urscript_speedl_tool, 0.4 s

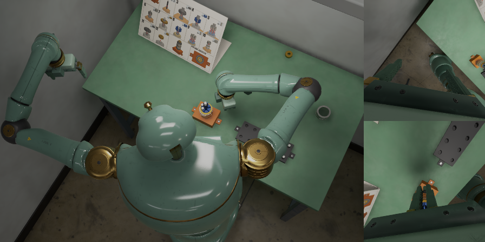R 44 1565 628, 0 100 0, 22 0 -97, 10. L -539 1298 658, 0 100 0, 100 0 0, 110. Base. Camera 2548, -9 94 34, 100 9 0

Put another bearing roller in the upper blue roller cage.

speedl(in_tool([-0.105, -0.060, -0.005, -0.01, 0.01, 0.10]), a=5) # right
rq_move(255) # right
speedl(in_tool([0.000, 0.000, 0.000, 0.00, 0.00, 0.00]), a=5) # left
rq_move(0) # left
set_base([0.000, 0.000, 0.000])
